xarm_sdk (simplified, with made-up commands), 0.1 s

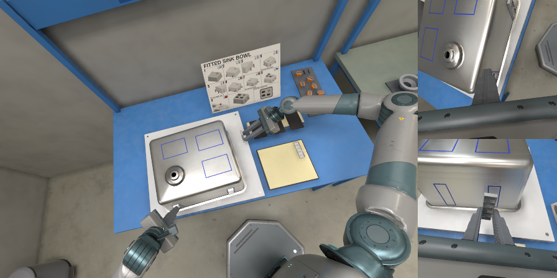R 565 -353 103, 31 69 -65, 86 -49 -11, 25. L 509 112 206, 31 -40 -87, -93 5 -35, 0. Base. Camera 311 -39 1018, 37 -17 -91, -67 -73 -13
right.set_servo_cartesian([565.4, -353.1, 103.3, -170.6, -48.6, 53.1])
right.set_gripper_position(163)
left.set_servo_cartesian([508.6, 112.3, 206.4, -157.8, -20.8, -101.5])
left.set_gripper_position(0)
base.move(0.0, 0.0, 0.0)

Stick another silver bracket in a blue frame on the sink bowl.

right.set_servo_cartesian([584.4, -343.6, 104.4, -179.8, -52.7, 62.2])
right.set_gripper_position(0)
left.set_servo_cartesian([508.5, 112.2, 206.6, -157.8, -20.8, -101.5])
